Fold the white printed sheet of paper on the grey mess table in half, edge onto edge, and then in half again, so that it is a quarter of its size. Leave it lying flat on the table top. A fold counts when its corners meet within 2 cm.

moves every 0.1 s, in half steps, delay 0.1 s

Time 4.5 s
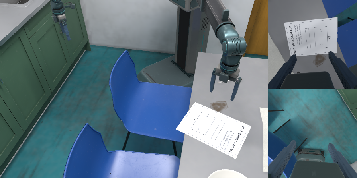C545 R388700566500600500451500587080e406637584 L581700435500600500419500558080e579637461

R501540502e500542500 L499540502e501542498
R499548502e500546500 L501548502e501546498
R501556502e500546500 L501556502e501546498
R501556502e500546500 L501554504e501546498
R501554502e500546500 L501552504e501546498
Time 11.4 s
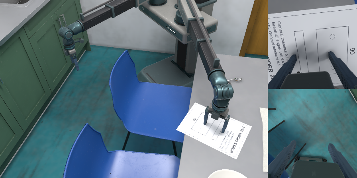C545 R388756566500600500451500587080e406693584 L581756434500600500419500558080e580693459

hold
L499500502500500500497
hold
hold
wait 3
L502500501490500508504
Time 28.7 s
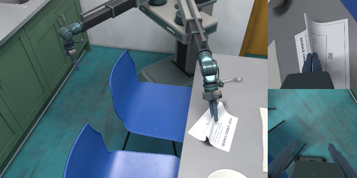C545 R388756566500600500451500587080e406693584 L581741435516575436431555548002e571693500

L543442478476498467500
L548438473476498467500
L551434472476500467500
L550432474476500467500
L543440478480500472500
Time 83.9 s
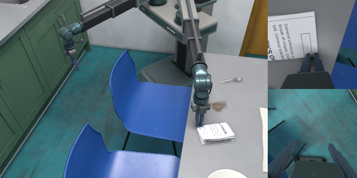C545 R388756566500600500451500587080e406693584 L564756437502599483401500489008e564693473

L502502502520500503500
L500500502512500502500
hold
hold
hold
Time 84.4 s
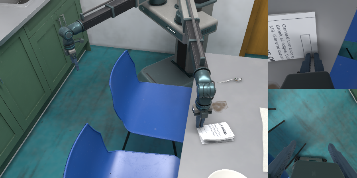C545 R388756566500600500451500587080e406693584 L564756437500600498401500489008e565693463

L502500502488500498500
L502496502472500498500
L501492504468500497500
L501490504480500497500
L500492502
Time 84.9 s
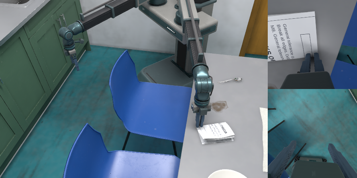C545 R388757566500600500451500587080e406694584 L564756437502599483401500490008e564694473

hold
hold
hold
hold
L502484502478498499500
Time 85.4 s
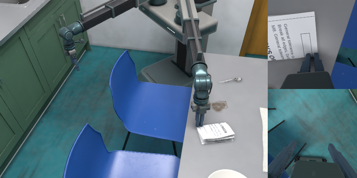C545 R388756566500600500451500587080e406694584 L564755437503598480401500489008e563694475

L499470504460498496500
L499472508468498497500
hold
hold
hold
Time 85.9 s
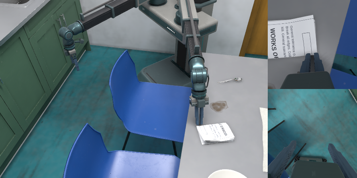C545 R388756566500600500451500587080e406693584 L564752438504592462401500488008e562693487

L507484497488476496540
L509470491475452492540
L508464489471440490540
L510464489473438490540
L512468488479436489540
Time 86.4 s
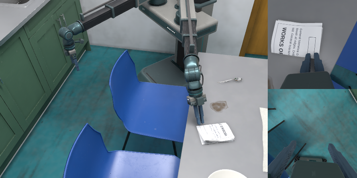C545 R388756566500600500451500587080e406693584 L565748436520586453408501461008e555693490

L512474488485434490540
L512480486491432493540
L512486486495432495530
L512490486496430497500
L512494488498430500500
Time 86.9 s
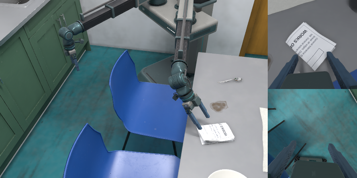C545 R388756566500600500451500587080e406693584 L568743432552578466446500416078e541693478

L512496488500432500500
L512496488500434500500
L509496491500446500500
L507494495500460500500
L504494499500478500500
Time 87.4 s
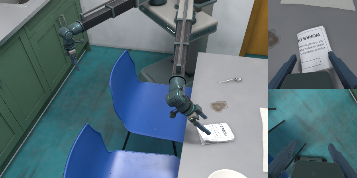C545 R388757566500600500451500587080e406693584 L571743428563578500502499400080e536693453

hold
hold
hold
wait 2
L500504502499500508500
L500514502500500514500
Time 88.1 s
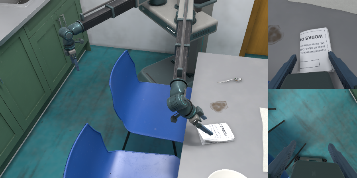C545 R388757566500600500451500587080e406693584 L571743427563578506511499401080e537693448

L502522500499500522500
L500528500496500530500
L500530500495500534500
L500528500495500534500
L500522500495500534500
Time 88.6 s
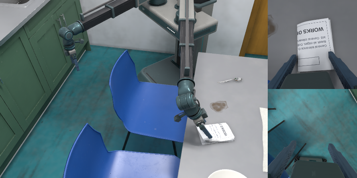C545 R388756566500600500451500587080e406693584 L571751427543590505512500401080e549693450

L502518502495500534500
L502514502497502532500
L502510502497502532500
L500504500496500526500
L500502500497500520500
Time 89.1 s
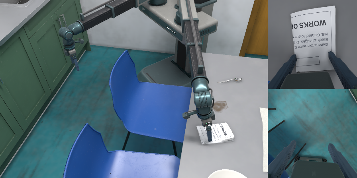C545 R388756566500600500451500587080e406693584 L571755427518598502511500401080e562693451

L500502500498500512500
hold
hold
hold
L500500500500500498490
L500500500500500498490
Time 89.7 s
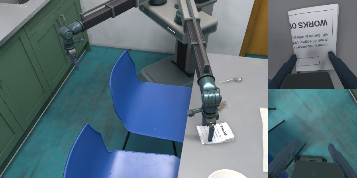C545 R388756566500600500451500587080e406693584 L571756427508600501511500401080e567693451

L500500500498500498490
hold
hold
L500500498500500500490
L500500498500500500490
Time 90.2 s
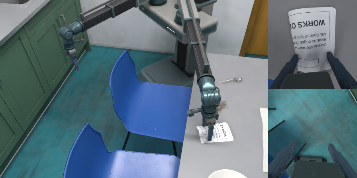C545 R388756567500600500451500587080e406693584 L571756427508600501511500401071e567693452

L500500498498500498490
L500500498498500498497
L502500498500500498503
hold
hold
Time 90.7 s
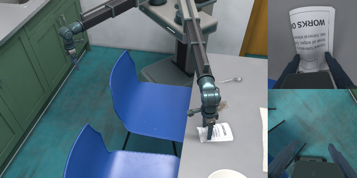C545 R388756567500600500451500587080e406693584 L571756427508600501511500401062e567693452

hold
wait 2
L500500498500500500516
hold
L502500500
hold
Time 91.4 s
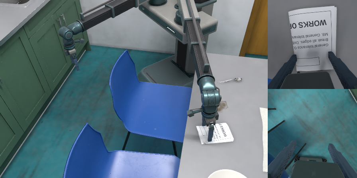C545 R388756566500600500451500587080e406693584 L571756427507600501511500401079e567693452

hold
hold
L502498500499500490500
L502496500501500480500
L502492500501500476500
L502492500500498484500
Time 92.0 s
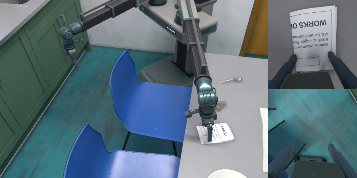C545 R388756566500600500451500587080e406694584 L571755427515599502511500401079e564694451

hold
hold
hold
hold
hold
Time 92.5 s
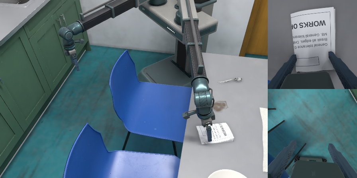C545 R388756566500600500451500587080e406693584 L571755427520598502512500401080e560693451

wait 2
L502488500500502486500
L502480498502502474500
L500472500503502464500
L502464502504500460500
L500456502504500458500
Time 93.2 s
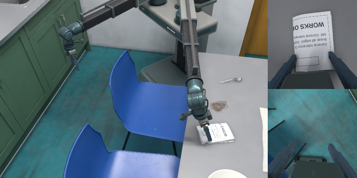C545 R388756566500600500451500587080e406693584 L571753427535594503510500401080e552693450

L500452502504500460500
L500456502503500468500
L502464502501500476500
L500476502502500486500
hold
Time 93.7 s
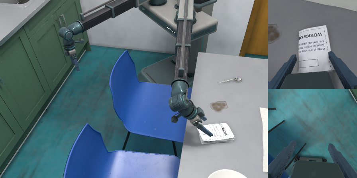C545 R388756566500600500451500587080e406693584 L571743427561579506510499401080e538693448

hold
hold
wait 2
R500500502 L502498502
R500504502 L502502502
L500502502
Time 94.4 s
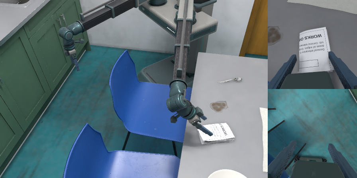C545 R388757566500600500451500587080e406694584 L571743427563577506510500401080e536694448

hold
R502496502
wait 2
L499496506500512500460
L497496510500526500460
L494496513500544500460
